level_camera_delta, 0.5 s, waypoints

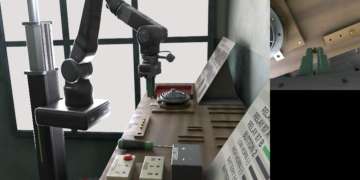R 51 288 1140, 0 100 0, -46 0 -89, 8. Base. Camera 378, -1 23 97, 100 4 0

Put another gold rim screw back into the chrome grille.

R563491630500568499492 B500500500
